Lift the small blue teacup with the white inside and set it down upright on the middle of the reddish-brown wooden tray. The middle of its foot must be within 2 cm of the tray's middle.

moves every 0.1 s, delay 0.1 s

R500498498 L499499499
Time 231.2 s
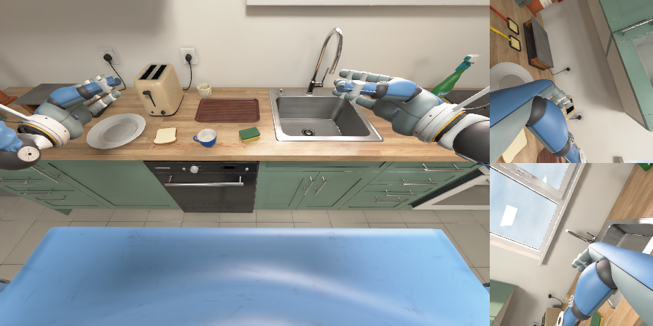C552 R576555370411498546544526586153t526483696i537667699m507668700r478668694e684555223 L387563387565487575569468435154t526517696i537333699m507332700r478331694e374464296

hold
Ri501500500m501500500r500484502
Ri503500500m502500500r500434490 L500498498
R500498498i504500500m503500500r502408454
Rm503500500r504425417
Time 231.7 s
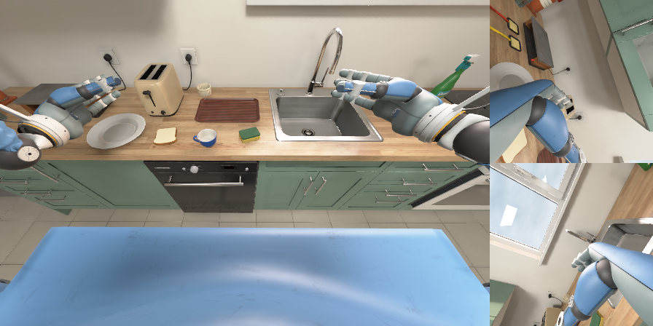C552 R576555370411498546544526586153t526483696i538667699m508668700r478639695e684555223 L387563387565488575569468435154t526517696i537333699m507332700r478331694e374464296

Rr504468430
hold
Rr500500491
Rt500501500i501498501m500499500r500500497
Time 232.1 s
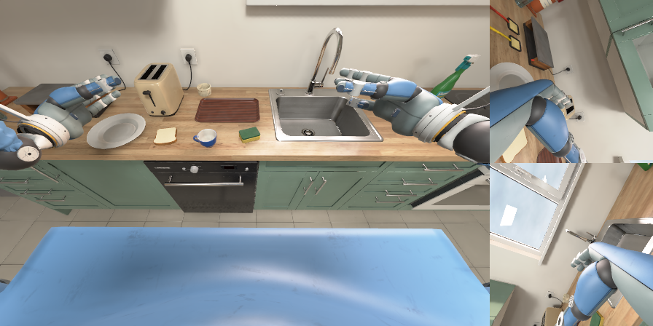C552 R576555370411498546544527586153t526482696i541667699m511668700r482565609e684554223 L387563387565488575569468435154t526517696i537333699m507332700r478331694e374464296

R497499500500500499500t500509502i500487501m500491500 L499499499
R491501503500500498500t500515502i500485501m500488500
R482504507500499497500t500513501m500488500
R475507509500499495500m500495500e505456543
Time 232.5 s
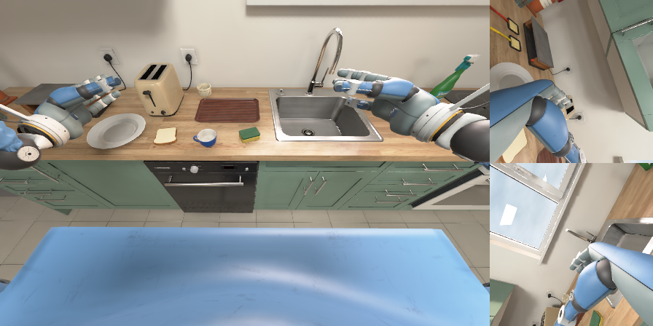C552 R575556371411498546544526586140t526490698i541654700m511659700r482565607e684554225 L387563387565487575569468435154t526517696i537333699m507332700r478331694e374464296

R471509510499499493500t500499501m501500500
R468511509499499491500t500496499i500497500m500498500r500500498e498421560
R464512509498499491500t500494498i501500500r499500500e491424566
R461514509498498490500t500500499i500501500r500500501e483432570
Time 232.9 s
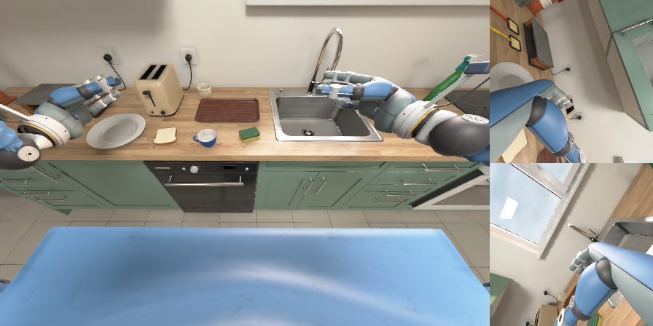C552 R564560375411506545545523586131t526495699i541650700m511654700r482565605e685537239 L387563387565488575569468435154t526517696i537333699m507332700r478331694e374464296

R456516509498498489500r500500501e476438575
R453519509498497488500t500504500e470449576
R449522508498497487500t500506501i500497500m500496500r500500499e463457579 L500498499
R447525507498497486500t500514502i500492501m500492500r500500495e457461579
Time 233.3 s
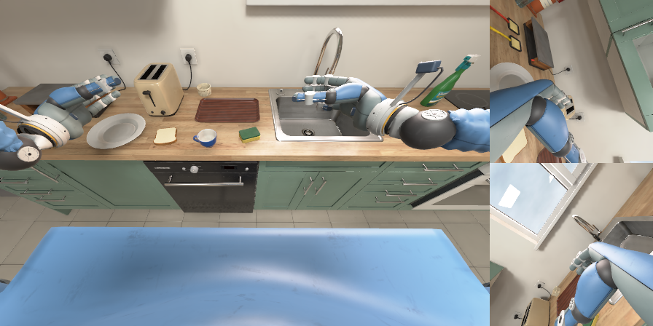C552 R550567378411518542545519587129t527497698i542651700m511652700r481565607e679517262 L387563387565487575569468435154t526517696i537333699m507332700r478331694e374464295

R446527505498497486500t500502500i500499500m500499500r500500499
R445528504498498485500t500496499i500504500m500504500r500500502
R444530503497498485500 L500498498
R444531502497497485500
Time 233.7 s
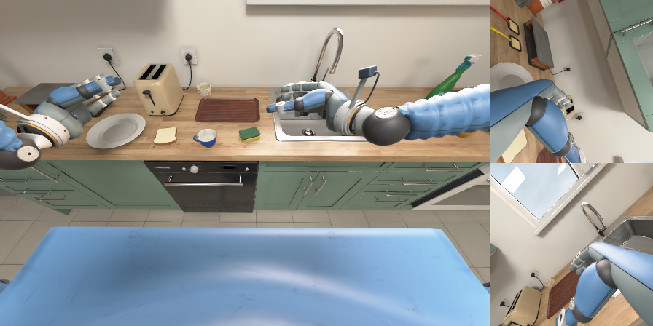C552 R531578380414533539545513588125t526500699i542651700m511651700r481565606e664504288 L387563387565487575569468435154t526517696i537333699m507332700r478331694e374463295

R445532501498497485500
R446533500498497485500
R446533498498497485500
R446533497498497485500
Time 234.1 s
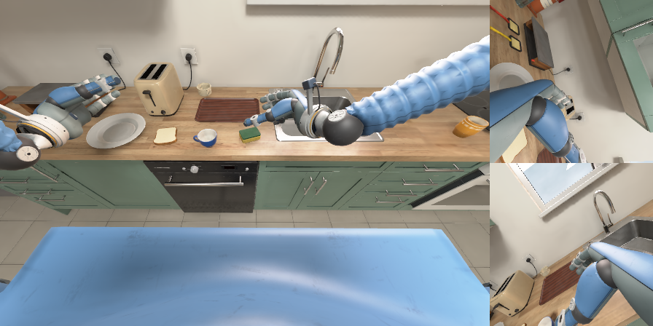C552 R513590381420549536545508589127t526498698i542652700m511652700r481565606e639494311 L387563386565487575569468435154t526517696i537333699m507332700r478331694e374463295

R447534496498497485500
R447534495498498485500e413496535
R451533494498498486500e413495527
R456530493498498489500e420497519
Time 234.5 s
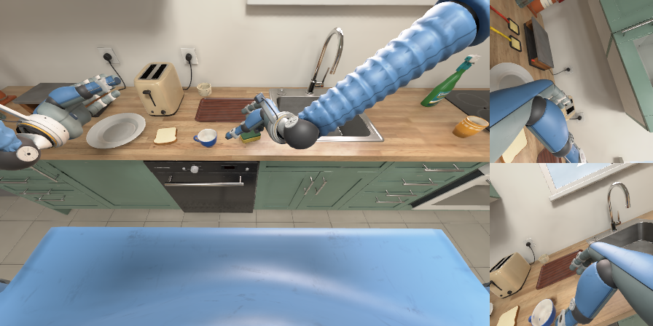C552 R497602380428561532543503590127t527498698i542652700m511652700r481565606e610490325 L388563386565487575569468435154t526517696i537333699m507332700r478331694e375463295

R465526493499498492500e437502514
R476520494
R486511496
hold
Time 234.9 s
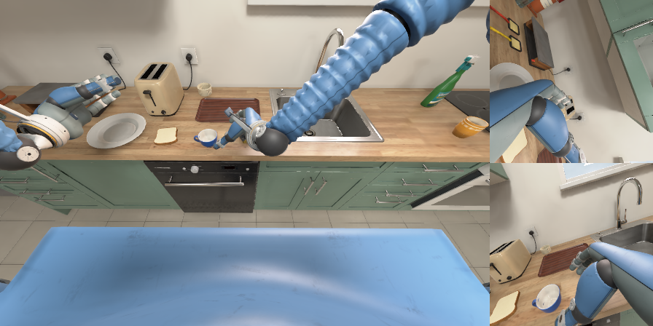C552 R483613378435569530541500591127t527498698i542652700m511652700r481565606e588490331 L388563386565487575569468435154t526517696i537333699m507332700r478331694e375463295

R499501498
hold
hold
hold
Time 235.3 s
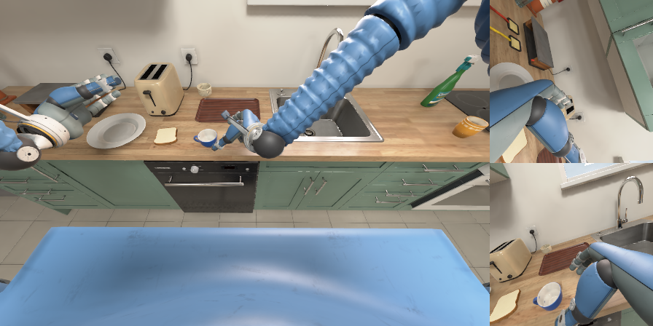C552 R482614378435569530541500591127t527498698i542652700m511652700r481565606e585492332 L388563386565487575569468435154t526517696i537333699m507332700r478331694e375463295

R501498499
hold
R502497499
R503497498
hold
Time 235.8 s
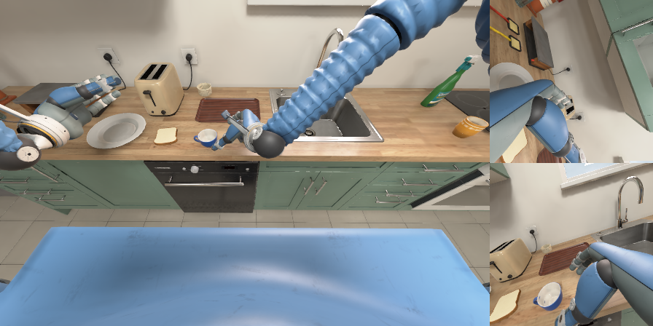C552 R482614378434569530541500591127t527498698i542652700m511652700r481565606e585492332 L388563386565487575569468435154t526517696i537333699m507332700r478331694e375463295

hold
R501498499
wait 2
R499503500
R496509501
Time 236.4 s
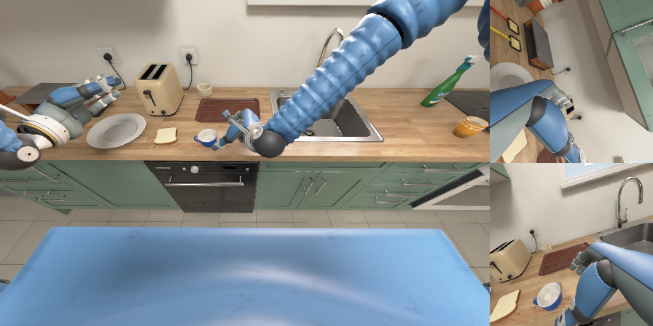C552 R482614377434569530541500591127t527498698i542652700m511652700r481565606e585491332 L388563386565487575569468435154t526517696i537333699m507332700r478331694e375463295

R490518504
R483525507
R477526510
R474524511500501499500
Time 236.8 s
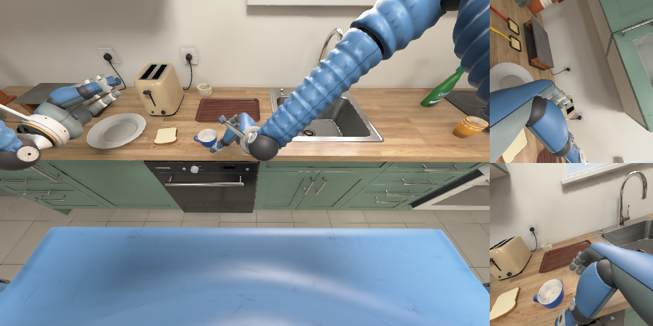C552 R478620380434570529541500591127t527498698i542652700m511652700r481565606e581496334 L388563386565488575569468435154t526517696i537333699m507332700r478331694e375463295

R474517511
R477511509
R479506508500500500500
R480503508
